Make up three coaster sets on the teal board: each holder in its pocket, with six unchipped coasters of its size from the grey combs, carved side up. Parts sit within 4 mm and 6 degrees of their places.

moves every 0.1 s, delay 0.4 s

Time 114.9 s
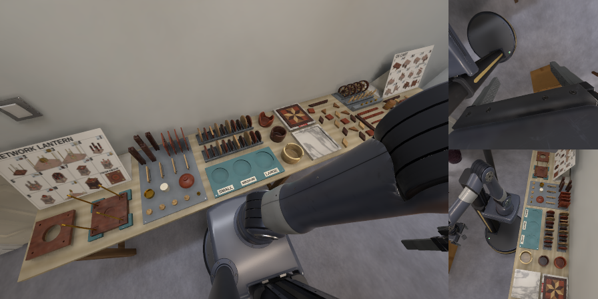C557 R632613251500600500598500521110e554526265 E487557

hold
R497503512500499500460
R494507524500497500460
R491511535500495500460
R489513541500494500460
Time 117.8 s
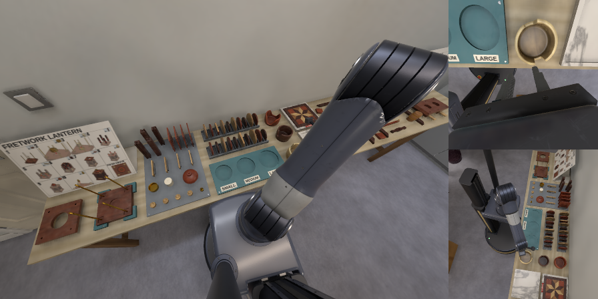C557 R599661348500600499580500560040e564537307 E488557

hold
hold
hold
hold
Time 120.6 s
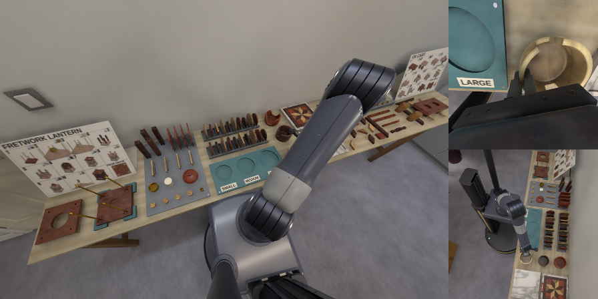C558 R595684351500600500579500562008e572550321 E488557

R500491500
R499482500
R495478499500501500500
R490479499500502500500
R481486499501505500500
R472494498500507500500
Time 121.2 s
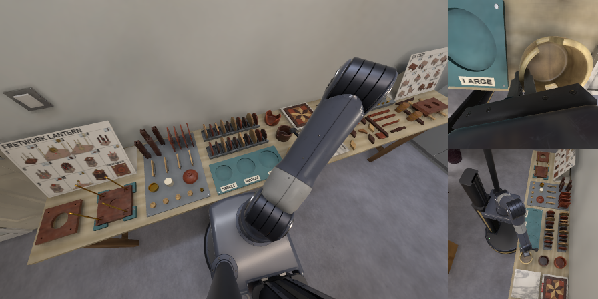C558 R595681351500600500579500562007e571548319 E488557

R467498498500507500500
R467499499500507500500
R468500499500507500500
R468500499500507500500
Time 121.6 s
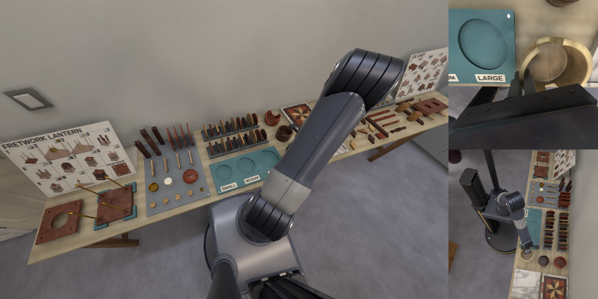C558 R589675351500600500582500558007e566544316 E488557

R468499499501508500500
R468499498501508500500
R468500498500507500500
R469500498500507500500
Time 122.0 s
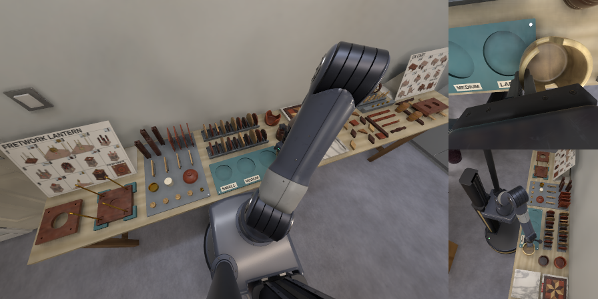C558 R573675351500600499588500547007e557541317 E488557

R472502499500506500500
R477506498500505500500
R486510499
R495511499
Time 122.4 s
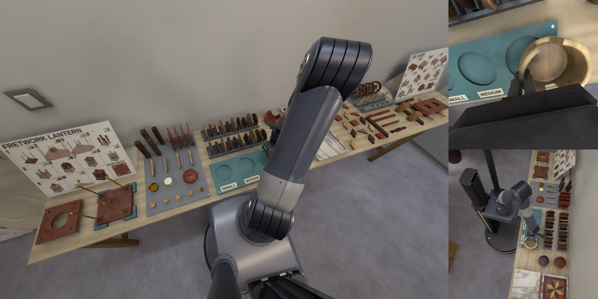C558 R559675350501600500593500537007e549539318 E488557

R499507499500501500500
hold
hold
hold
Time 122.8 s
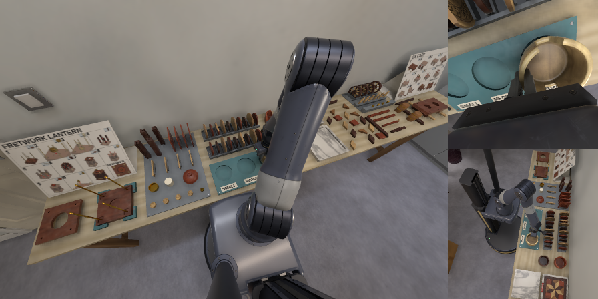C558 R553679350500600500595500532007e546541322 E488557

hold
hold
R501498499
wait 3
R500501500
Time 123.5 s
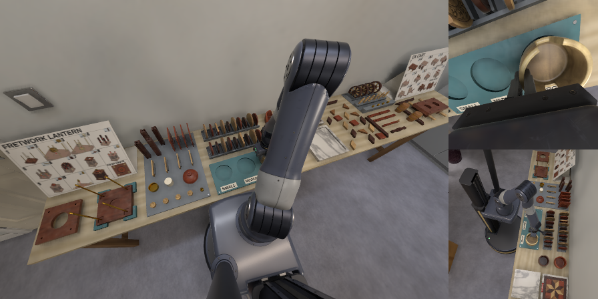C558 R552680350500600500595500532007e546541322 E488557

R500502500
R500503499
R500503499
R500503499
R500503500
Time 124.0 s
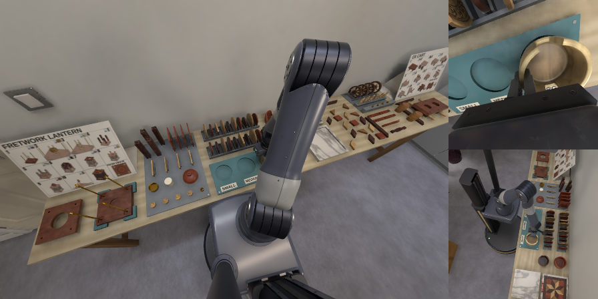C558 R553680350500600500595500532007e546542323 E488557

R500503500
R500503499
R500503499
R500503499
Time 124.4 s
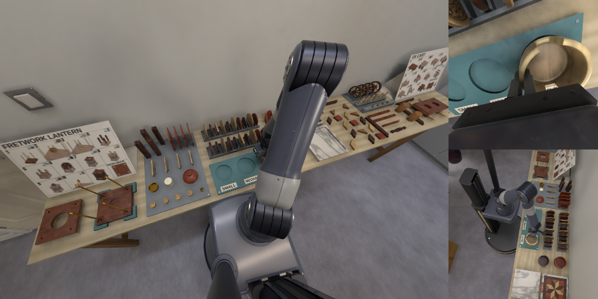C558 R553682349500600499595500532007e546543324 E488557

R500499499
hold
hold
hold
hold
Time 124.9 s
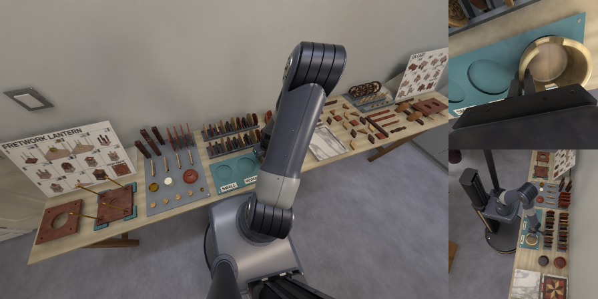C558 R552683349500600500595500532007e546543325 E488557

hold
R501499500
R502499501
R502500501
R502500500
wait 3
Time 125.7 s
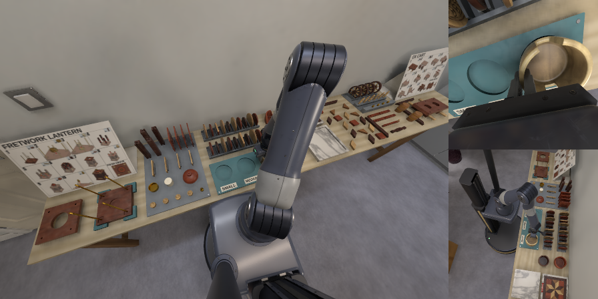C558 R553683350500600500595500531007e547543325 E488557

R500500500500500500515
hold
hold
hold
hold
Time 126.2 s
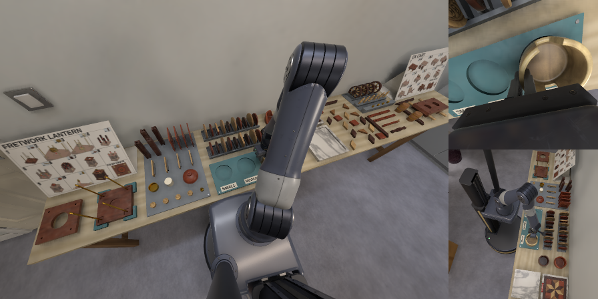C558 R553683350500600500595500532007e547544325 E488557

hold
hold
hold
R500488499500500500540
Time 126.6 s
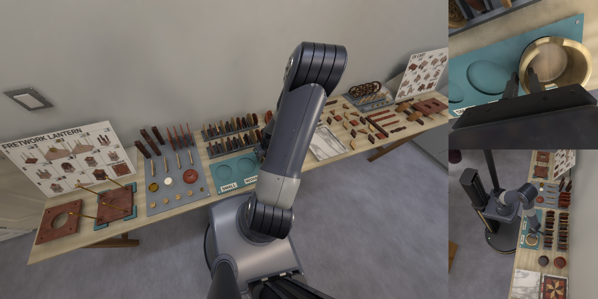C558 R553683350500600500595500532022e547544325 E488557

R500475500500500500540
R500464500501500500540
R501460501500500500540
R506464505500504500540
R511475512500508500540
R517488519500512500540
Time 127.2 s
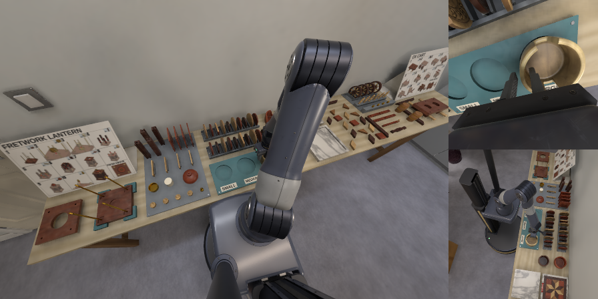C558 R553676350500600500595500532036e545538317 E488557

R522497525500515500540
R524502527500517500533
R525503528500518500500
R524503527500517500500
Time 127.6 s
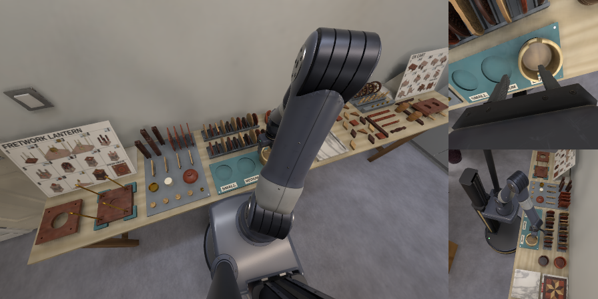C557 R556662354500600500597500524072e545533310 E488557

R524503526500517500500
R524502526500517500500
R524502527501517500500
R523502527501517500500
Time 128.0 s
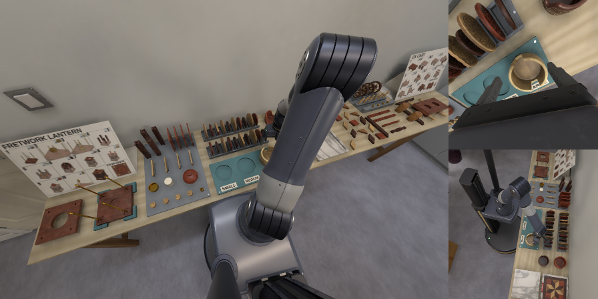C558 R565663364500600500600500501104e549537315 E488557

R524502526500517499500
R524502526500517499500
R524502526501517500500
R524502526501517500500
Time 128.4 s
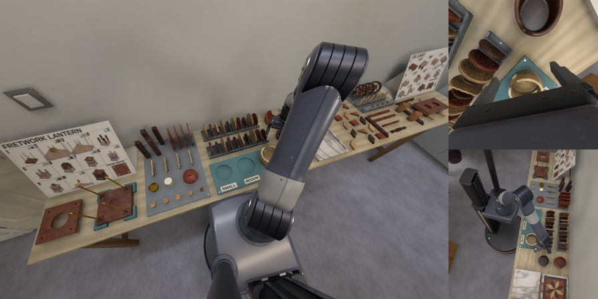C558 R577664377500600500596500472110e556545324 E488557

R523502525500516500500
R518501519500513500500
R512501513501509499500
R506500506501504499500
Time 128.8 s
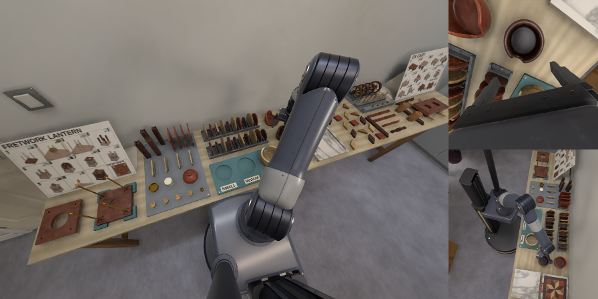C558 R588665389500600500586500448110e562554331 E488557

hold
hold
R500499499500500500500
hold
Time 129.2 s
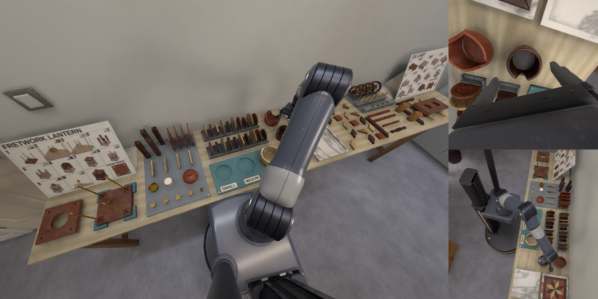C558 R595666397500600500575500434110e565559334 E488557

hold
R499499499
hold
R499499499
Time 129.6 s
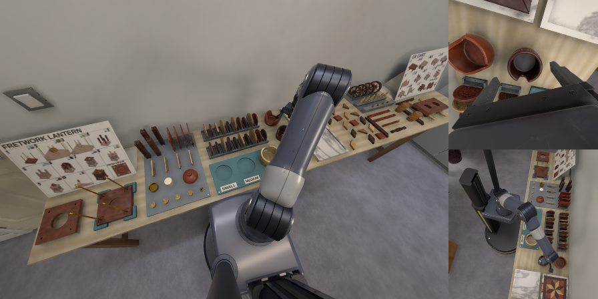C558 R595666397500600500575500434110e565559334 E488557

R498499499
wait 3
R500502499500504500500
R500505499500509500500
R501508498500512500500
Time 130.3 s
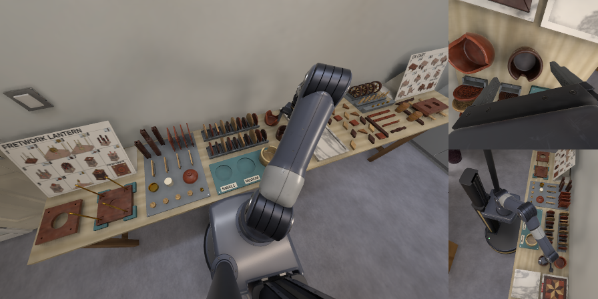C558 R595666397500600500575500434110e564559334 E488557

R501510498500514500500
R500511498500515500500
R500511498500516500500
R500511498501515500500
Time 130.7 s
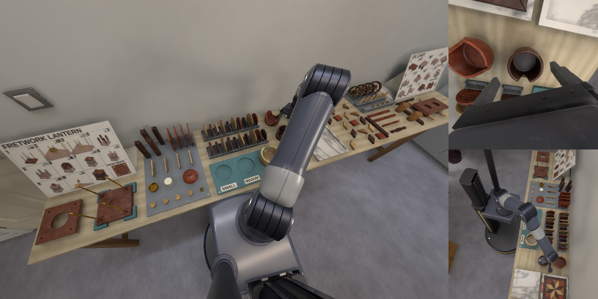C558 R595667397500600500569500428110e564560334 E488557

R500514499501513500500
R500520499500508500500
R500524499500503500500
R500521499
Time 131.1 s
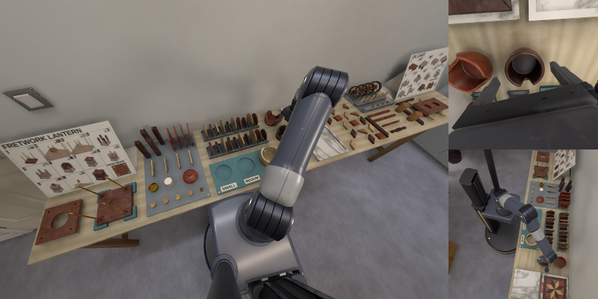C558 R595673396500600500548500412110e566562336 E488557

R500515499
R500507499
hold
hold
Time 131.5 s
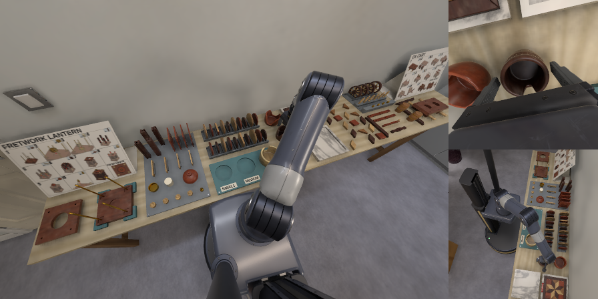C558 R595683396500600500542500409110e567568339 E488557

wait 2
R499499499500500500460
R499499499500500500460
R500499499500500500460
R500499499500500500460
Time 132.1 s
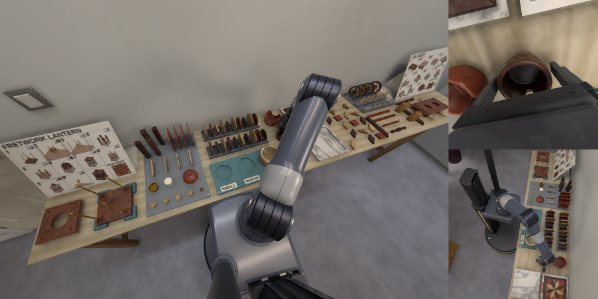C558 R595685396500600500542500409110e568569340 E488557

R500499500500500500460
R500499500500500500490
R500499499500500500490
R500499499500500500490
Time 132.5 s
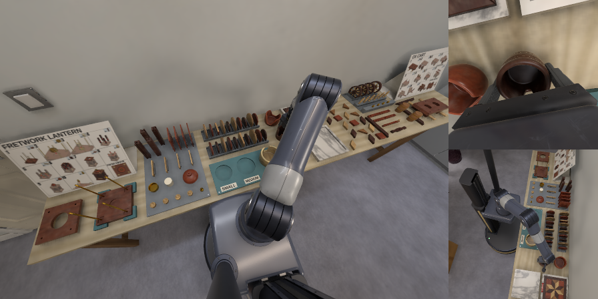C558 R595685396500600500542500409090e568569340 E488557

hold
hold
R499499499
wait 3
R500487500
R500473500
R499460500
R499455499
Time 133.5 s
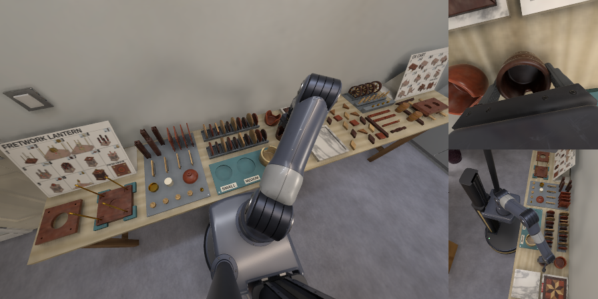C558 R595685396500600500542500409090e568569340 E488557

R496456495500498500500
R492463490500495500500
R484476480500490500500
R478487471500486500500
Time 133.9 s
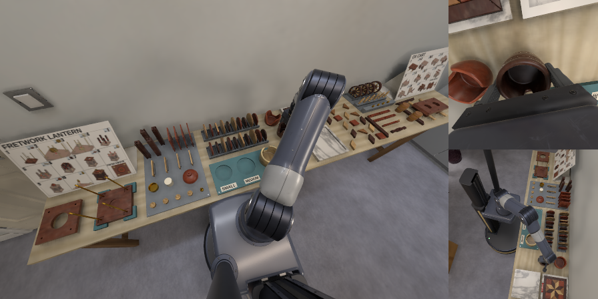C558 R595672396500600500542500409090e565561335 E488557

R474493466500483500500
R472496465500482500500
R471498465500482500500
R471497464500482500500
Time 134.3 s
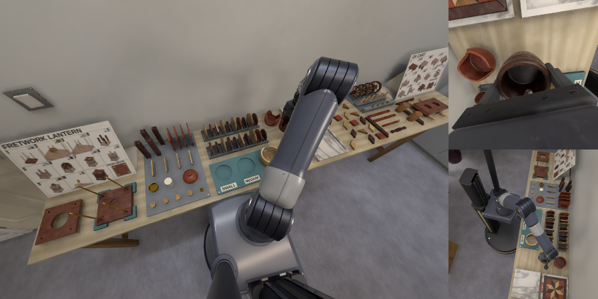C558 R590659390500600500552500414090e560549327 E488557

R471497464499482500500
R470498467499483500500
R466500471500483501500
R463501475500484501500
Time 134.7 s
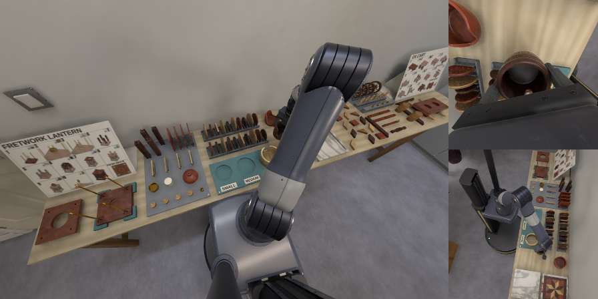C558 R578658375500600501573500432090e553539317 E488557

R459503477500484500500
R457505478500483500500
R456505479499483500500
R456505479499484501500
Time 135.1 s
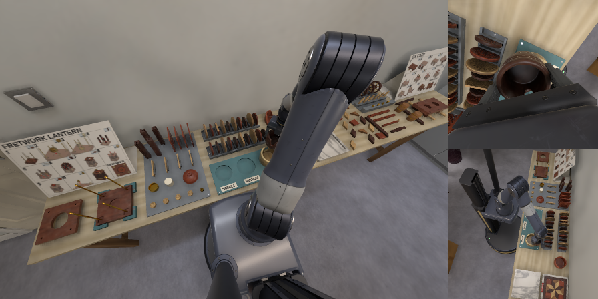C558 R564657362500600501588500453090e546533309 E488557

R456505479500484501500
R456505479500484501500
R456505479500484500500
R456505480500484500500
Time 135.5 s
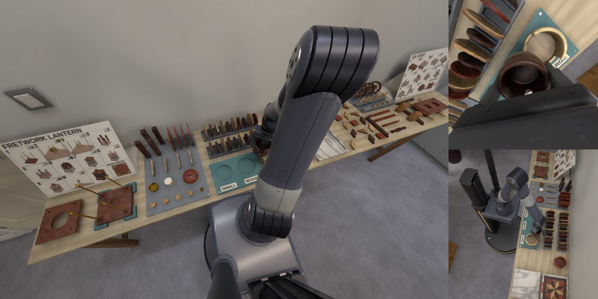C558 R547659354501600500596499474090e539531306 E488557

R456505480500483501500
R459505480500484501500
R459507481500485501500
R462511483500486501500
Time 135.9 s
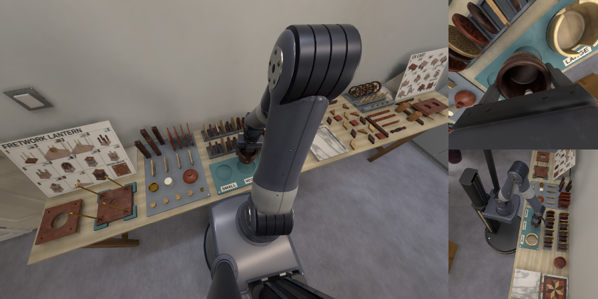C558 R525662344501600500600499501090e528530303 E488557

R473522487499490501500
R484532492499495501500
R493531497
R499523500
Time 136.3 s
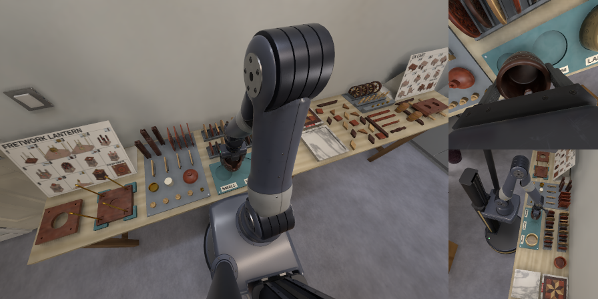C557 R507665335501600501597499525090e519530302 E488557

R501512500
hold
R501500500501499500500
R501499500
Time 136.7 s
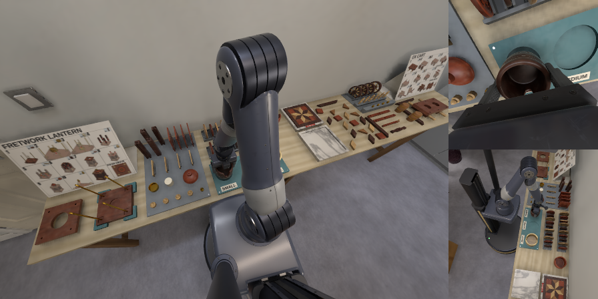C558 R501676332500600500595500532090e512536311 E488557

R501499499500500500500
hold
R501501500
R501502500
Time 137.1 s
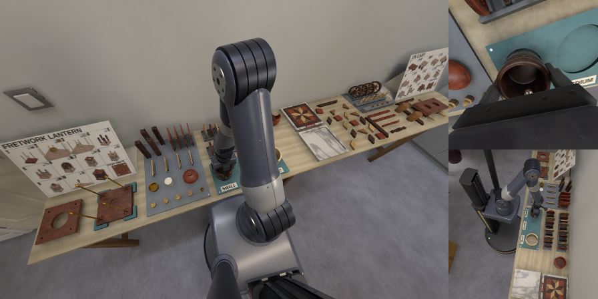C558 R501680332500600501595500532090e510539315 E488557

R501503500
R500503500
R500503500
R501503500
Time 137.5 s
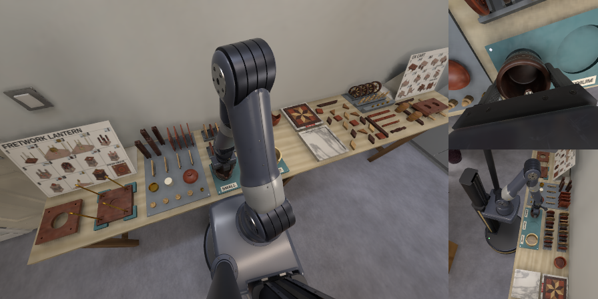C558 R501680332500600500595500532090e510539315 E488557

R501502500
R501502500
R501503500
R501503500
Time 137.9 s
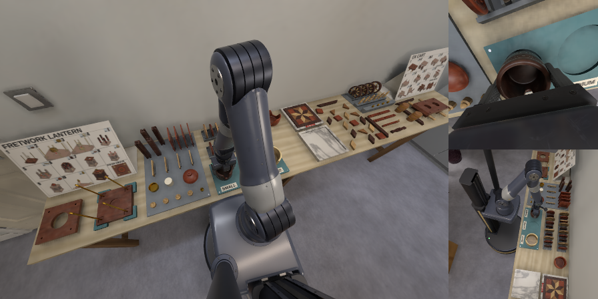C558 R501682332500600500595500532090e509541317 E488557

hold
R501499500
hold
hold
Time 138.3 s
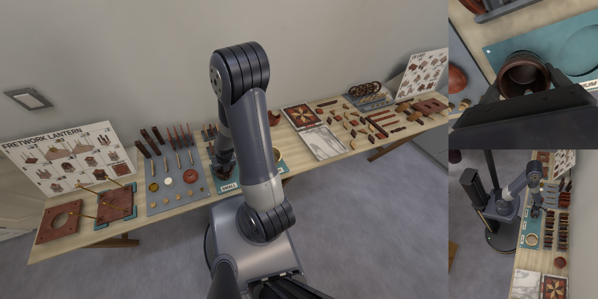C557 R501683333500600501595500532090e508541318 E488557

hold
hold
hold
R500500499500500500520
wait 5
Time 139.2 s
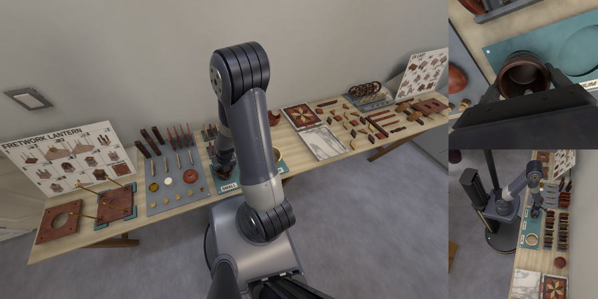C558 R501683333500600500595500532095e508541318 E488557

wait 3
R501499500
R502500500
R502500500
R502500500
hold
hold
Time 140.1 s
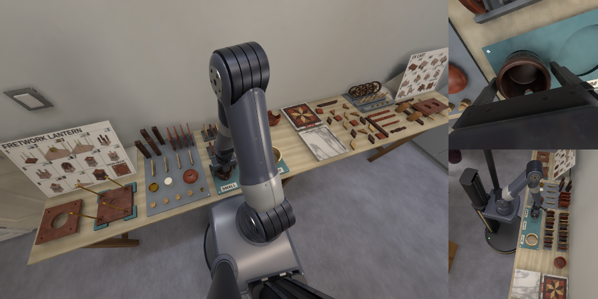C558 R501683333500600500595500532110e508541318 E488557

R500488500
R500475500
R501463500
R502458500
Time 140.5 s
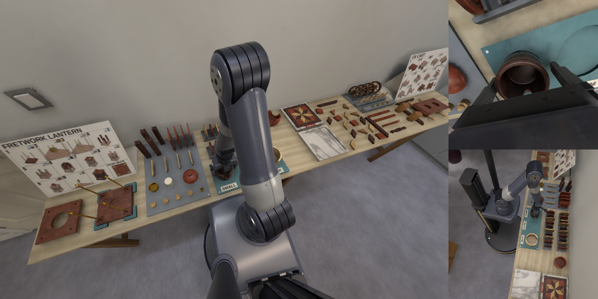C558 R502683333500600500595500532110e509542318 E488557

R504459502500501500500
R507465507500502500500
R515477517500505500500
R523488527501508500500
